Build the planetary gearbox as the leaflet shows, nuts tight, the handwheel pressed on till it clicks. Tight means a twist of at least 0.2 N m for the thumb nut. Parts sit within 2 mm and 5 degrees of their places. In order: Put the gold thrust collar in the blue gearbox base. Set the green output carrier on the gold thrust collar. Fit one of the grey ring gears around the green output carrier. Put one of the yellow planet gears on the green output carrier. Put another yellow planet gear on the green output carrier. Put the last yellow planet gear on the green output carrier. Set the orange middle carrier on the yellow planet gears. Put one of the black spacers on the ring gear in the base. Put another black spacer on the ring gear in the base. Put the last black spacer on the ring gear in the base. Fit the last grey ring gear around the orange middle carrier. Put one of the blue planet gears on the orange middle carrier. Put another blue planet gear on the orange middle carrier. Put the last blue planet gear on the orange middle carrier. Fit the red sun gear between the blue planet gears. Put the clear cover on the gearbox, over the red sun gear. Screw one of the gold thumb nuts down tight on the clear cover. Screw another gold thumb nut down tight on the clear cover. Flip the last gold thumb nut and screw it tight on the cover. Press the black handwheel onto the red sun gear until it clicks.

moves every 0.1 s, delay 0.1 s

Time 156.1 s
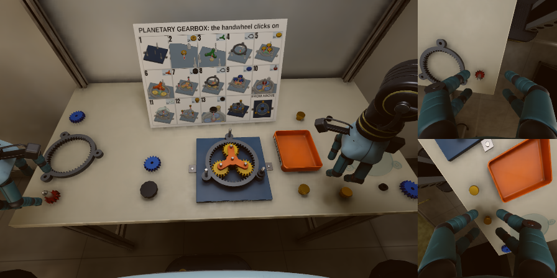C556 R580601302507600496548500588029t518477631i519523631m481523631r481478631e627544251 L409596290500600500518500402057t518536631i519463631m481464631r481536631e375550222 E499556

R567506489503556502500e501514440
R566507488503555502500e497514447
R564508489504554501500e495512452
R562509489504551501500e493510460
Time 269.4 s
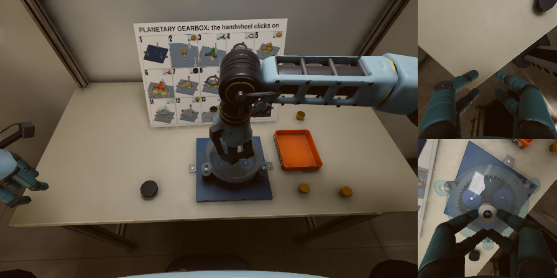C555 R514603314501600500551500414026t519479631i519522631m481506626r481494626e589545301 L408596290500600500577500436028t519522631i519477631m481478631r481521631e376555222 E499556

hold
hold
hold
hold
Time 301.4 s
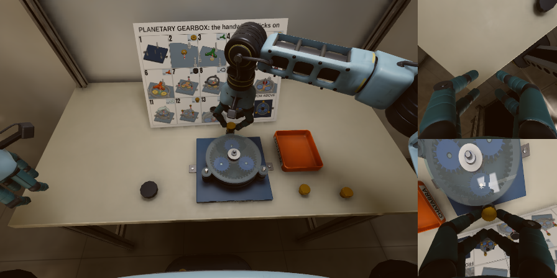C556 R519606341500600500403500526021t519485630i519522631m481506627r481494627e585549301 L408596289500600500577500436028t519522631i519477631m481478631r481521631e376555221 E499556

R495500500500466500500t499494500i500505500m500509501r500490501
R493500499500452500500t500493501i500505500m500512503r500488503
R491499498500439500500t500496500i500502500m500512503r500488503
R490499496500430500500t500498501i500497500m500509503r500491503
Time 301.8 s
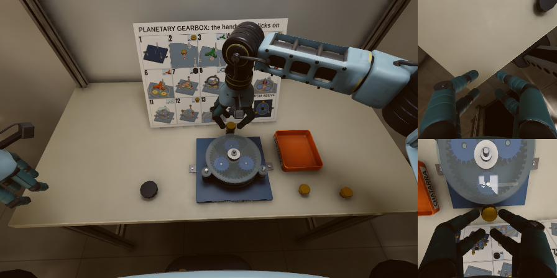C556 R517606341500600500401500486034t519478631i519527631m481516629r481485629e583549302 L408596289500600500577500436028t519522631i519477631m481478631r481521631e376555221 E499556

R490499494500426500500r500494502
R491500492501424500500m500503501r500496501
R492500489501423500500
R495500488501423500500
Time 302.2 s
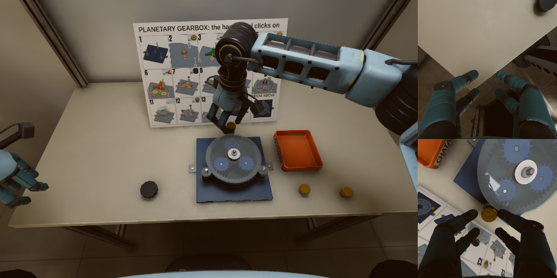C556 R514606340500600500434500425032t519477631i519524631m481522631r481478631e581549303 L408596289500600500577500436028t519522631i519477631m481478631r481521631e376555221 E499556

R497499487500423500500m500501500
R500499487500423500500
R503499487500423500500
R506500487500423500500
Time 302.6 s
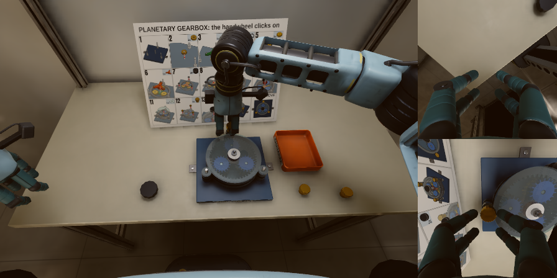C556 R513606336500600500515500401031t519477631i519524631m481523631r481477631e582549303 L408596289500600500577500436028t519522631i519477631m481478631r481521631e376555221 E499556

R508500488500423500500e509497497
R510500490500423500500e509495497
R512499493500423500500
R513499495500423500500
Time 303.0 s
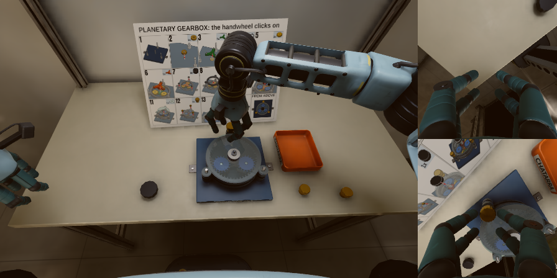C556 R515606333500600500585500447031t519477631i519524631m481523631r481477631e585548302 L408596289500600500577500436028t519522631i519477631m481478631r481521631e376555221 E499556

R513499497500423500500
R513500500500423500500
R513500503500423500500
R512500505500422500500
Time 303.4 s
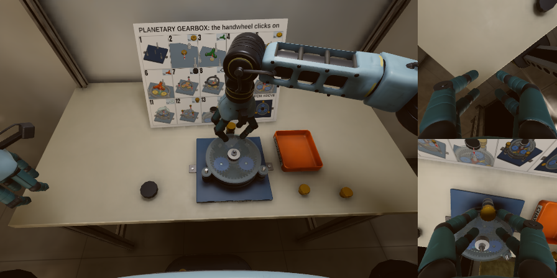C556 R518606332500600500595500530031t519477631i519524631m481523631r481477631e588547300 L408596289500600500577500436028t519522631i519477631m481478631r481521631e376555221 E499556

R510499507500422500500
R508499509500423500500
R506499511500423500500
R504500512500423500500
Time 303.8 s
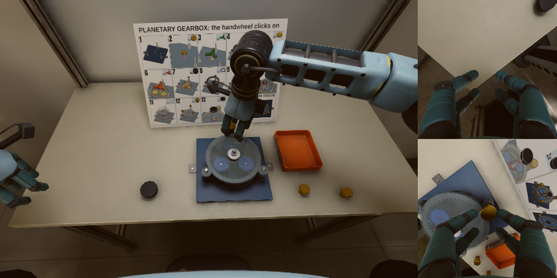C556 R522606334500600500539500592031t519477631i519524631m481523631r481477631e590547299 L408596289500600500577500436028t519522631i519477631m481478631r481521631e376555221 E499556

R501500511500423500500
R498500511501425500500
R496499509501433500500
R496499507501445500500
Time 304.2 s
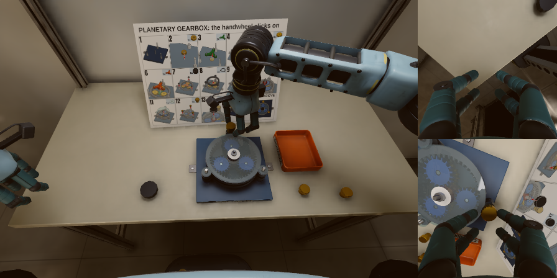C556 R522606338500600500456501590031t519477631i519524631m481523631r481477631e588548300 L408596289500600500577500436028t519522631i519477631m481478631r481521631e376555221 E499556

R497499504500464500500
hold
hold
hold
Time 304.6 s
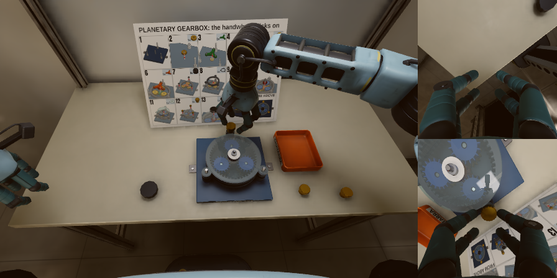C556 R521606340500600500418500558031t519477631i519524631m481523631r481477631e586548301 L408596289500600500577500436028t519522631i519477631m481478631r481521631e376555221 E499556

hold
hold
R501500498500503500500t500506499i500490500m500496500r500505500e502496499
R502500498500506500500
R503499497500513500500t500506500i500501500m500496500
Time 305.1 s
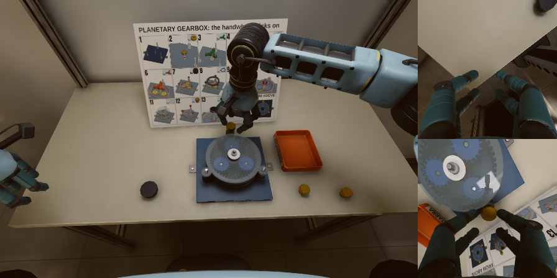C556 R521606340500600500418500558027t519479631i519522631m481522631r481478631e586547301 L408596289500600500577500436028t519522631i519477631m481478631r481521631e376555221 E499556

R504500496500521500500t500504500i500502499m500496500r500505500
R506500494500535500500t500499500m500496500r500505500
R506500492500549500500m500496500
R504500489500561500500t500501500i500498500m500500501r500501500
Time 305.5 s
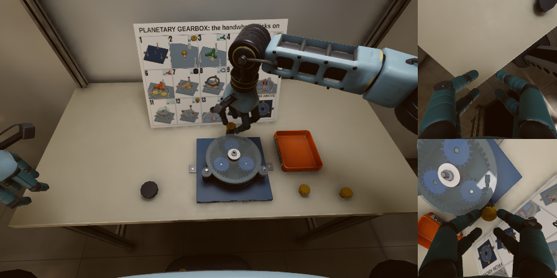C556 R521606339500600500431500573025t519483631i519524631m481518631r481483631e587547301 L408597289500600500577500436028t519522631i519477631m481478631r481521631e376555221 E499556

R502500488500570500500t500513496i500481494m500484494r500516493
R500500487500574500500t500524489i500465483m500469482r500531482
R499499487500576500500t500529483i500457473m500461472r500538472
R496499488500577500500t500526486i500461478m500474482r500525482
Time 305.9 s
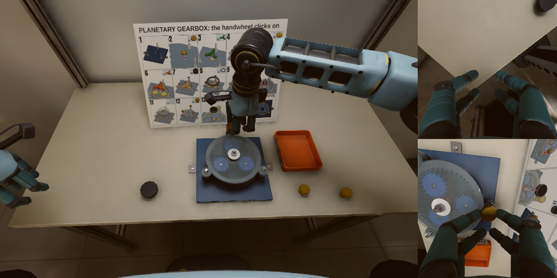C556 R522606336500600500497500600020t518484631i519521631m481507627r481495627e589547300 L408597289500600500577500436028t519522631i519477631m481478631r481521631e376555221 E499556

R494499489500577500500t500525487i500463479m500476484r500523484
R492499491500577501500t500523489i500464481m500478486r500522486e496498502
R491499493500577501500i500465482r500521487
R490499495500577501500t500522490i500466483m500479487r500520488
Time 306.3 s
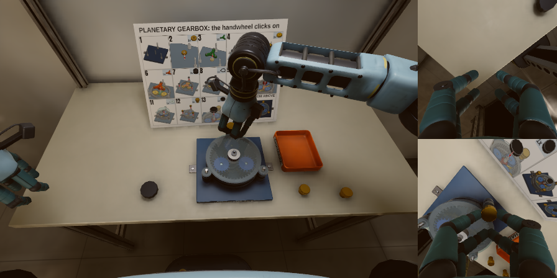C556 R520606333501600500574500568019t518485630i519521630m481506627r481496626e589548300 L408597289500600500577500436028t519522631i519477631m481478631r481521631e376555221 E499556

R489499498500577500500i500467484m500480488
R489499501500577500500t500521490i500468484m500481488r500519488
R490499503500577500500i500469485m500481489r500518489
R491499505500577500500t501520491i500470486m500482490r500517490
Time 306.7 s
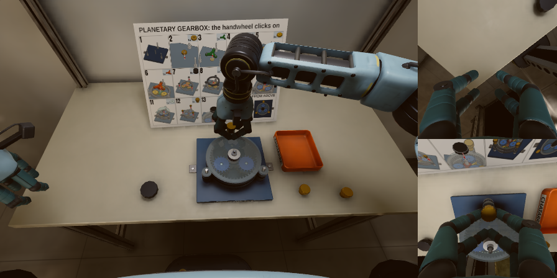C556 R516606332500600500599500488019t518485630i519520631m481506627r481496627e586548301 L408596289500600500577500436028t519522631i519477631m481478631r481521631e376555221 E499556

R493499507500577500500m500483490
R495499509500577500500i500471486r500516490
R497499510501577500500i500471487r500516491
R500499511501577500500t500519492
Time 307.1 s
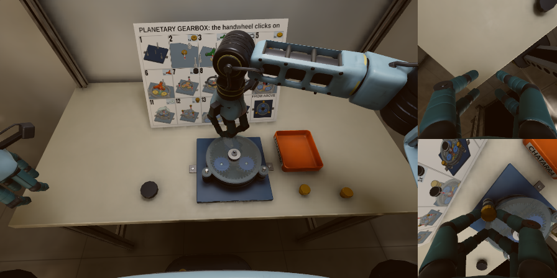C556 R513606334500600499556499417020t519485630i519520631m481506627r481496627e583549302 L408596289500600500577500436028t519522631i519477631m481478631r481521631e376555221 E499556

R503499511501577500500
R505499510500577500500e497499501
R508499510500577500500i500472487m500484491r500515491e500498500
R510499508500577500500
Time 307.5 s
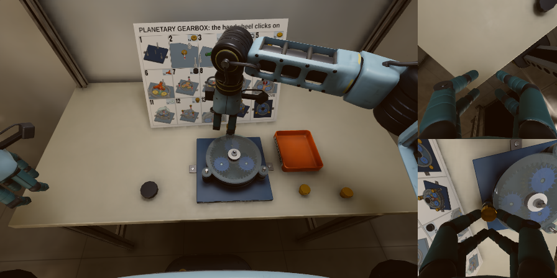C556 R513606338500600500474500403020t519485630i519520631m481506627r481496627e581549303 L408596289500600500577500436028t519522631i519477631m481478631r481521631e376555221 E499556

R512499506500577500500
R513499504500577500500t500518492i500473488m500485492r500514492
R514499501500575500500
R513499499500567500500
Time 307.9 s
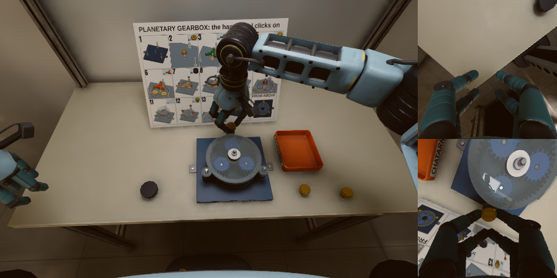C556 R516606341500600500410500457020t519485630i519521631m481506627r481496627e582549302 L408596289500600500577500436028t519522631i519477631m481478631r481521631e376555221 E499556

R511499498500555500500
R507499498500536500500
hold
hold
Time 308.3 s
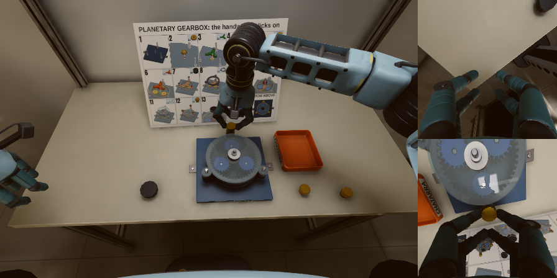C556 R519606341500600500402500522020t518485630i519521631m481506627r481496627e585549301 L408596289500600500577500436028t519522631i519477631m481478631r481521631e376555221 E499556

hold
hold
hold
R501499499500498500500t500509497i500486496m500493497r500507497
R501499499500495500500t499500500i500499500m500501500r500501500
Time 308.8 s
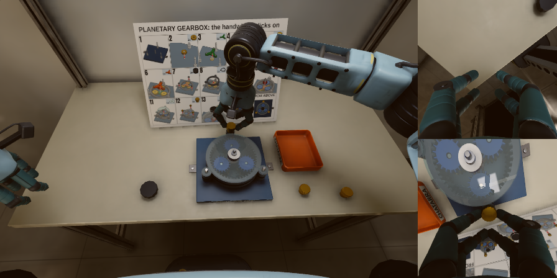C556 R519606341500600500404500527020t518485630i519521631m481506627r481496627e585549301 L408596289500600500577500436028t519522631i519477631m481478631r481521631e376555221 E499556

R499499500500488500500t500498500i500502500m500502500r500498500
R498499500500480500500t500496500i500504500m500504500r500496500
R495500500500466500500t500493500i500506499m500509501r500488501
R493500499500452500500t500493500i500506499m500511502r500486502
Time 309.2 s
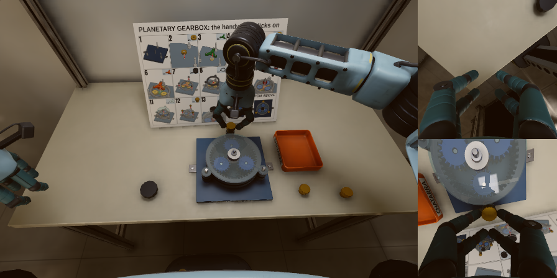C556 R519606341500600500401500513026t518482631i519524631m481510628r481493627e584549302 L408596289500600500577500436028t519522631i519477631m481478631r481521631e376555221 E499556

R491500497500439500500t500496500i500502500m500511502r500487503
R490499496500430500500i500497500m500508502r500491502
R490499494500426500500i500495500r500495502
R491499492500424501500i500496500m500503501r500497501
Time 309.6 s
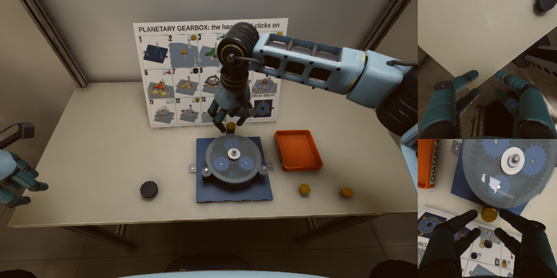C556 R516606341501600500414500448034t518476631i519527631m481521630r481479630e582549302 L408596289500600500577500436028t519522631i519477631m481478631r481521631e376555221 E499556

R493500489501423501500r500498501
R495500488501423501500e501496500
R498500487501423500500
R500499487500423500500
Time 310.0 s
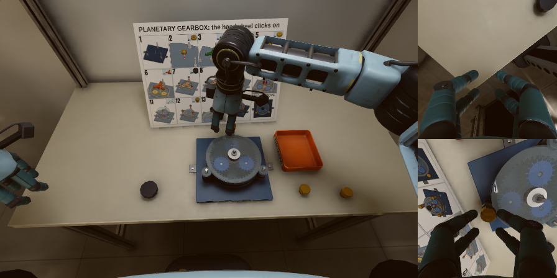C556 R513606338500600500483500401031t518476631i519524631m481523631r481477631e581549303 L408596289500600500577500436028t519522631i519477631m481478631r481521631e376555221 E499556

R503499487500423500500
R505499487500423500500
R508499488500423500500m500501500
R510500490501423500500
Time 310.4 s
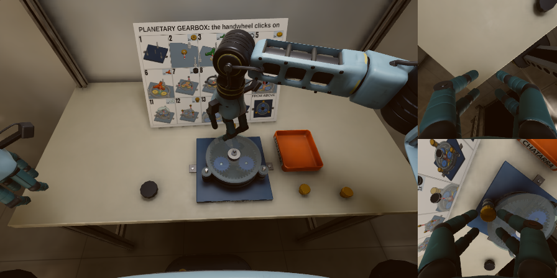C556 R514606334500600500564500423031t518476631i519524631m481523631r481477631e583548302 L408596289500600500577500436028t519522631i519477631m481478631r481521631e376555221 E499556

R512500493500423500500
R513500495500424500500
R513499498500423500500
R513499500500423500500
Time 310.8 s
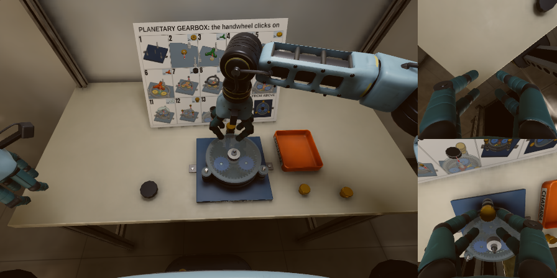C556 R517606332500600500600500498031t518476631i519524631m481524631r481477631e586548301 L408596289500600500577500436028t519522631i519477631m481478631r481521631e376555221 E499556

R513499503500423500500
R512500505500423500500e507495497
R510500507500423500500
R508500509500423500500
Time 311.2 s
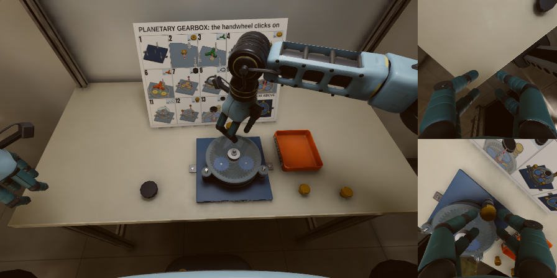C556 R521606333500600500566500575031t518476631i519524631m481524631r481477631e589548300 L408596289500600500577500436028t519522631i519477631m481478631r481521631e376555221 E499556

R505500510500423500500
R503499511501423500500
R500499511501423500500
R499499511501425500500
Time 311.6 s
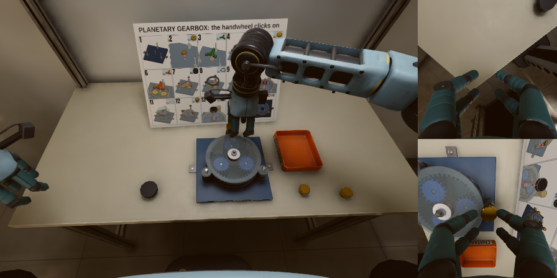C556 R522606336500600500486500599031t518476631i519524631m481524631r481477631e589547300 L408596289500600500577500436028t519522631i519477631m481478631r481521631e376555221 E499556

R497500509500433500500
R497500507500445500500
R497500504500464500500
hold
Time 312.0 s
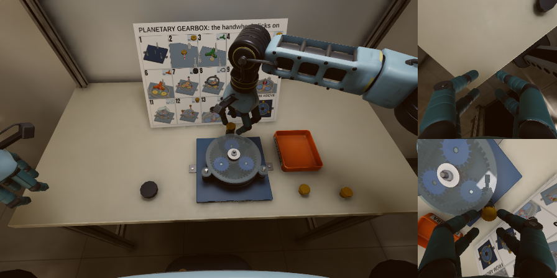C556 R521606340500600500424500565031t518476631i519524631m481524631r481477631e587547301 L408596289500600500577500436028t519522631i519477631m481478631r481521631e376555221 E499556

hold
hold
hold
hold
R501499498500503500500t500504500i500495500m500496500r500505500
